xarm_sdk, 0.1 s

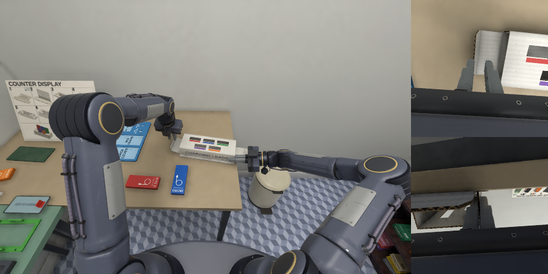R 513 -106 826, 14 96 -23, -99 15 -1, 2. L 591 176 879, 20 1 -98, -13 -99 -4, 16. Base. Head 2 47. Camera 53 1 1467, 68 2 -73, 3 -100 0
right.set_servo_cartesian([512.6, -105.8, 826.0, -178.0, 76.5, -96.4])
right.set_gripper_position(16)
left.set_servo_cartesian([590.9, 175.5, 878.6, -177.6, -11.2, -8.1])
left.set_gripper_position(122)
base.move(0.0, 0.0, 0.0)
head.move(1.7, 47.1)

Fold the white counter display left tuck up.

right.set_servo_cartesian([512.4, -105.0, 824.2, -180.2, 76.5, -98.5])
right.set_gripper_position(0)
left.set_servo_cartesian([590.7, 170.0, 879.3, -179.3, -10.7, -7.8])
base.move(0.0, -0.1, 0.0)
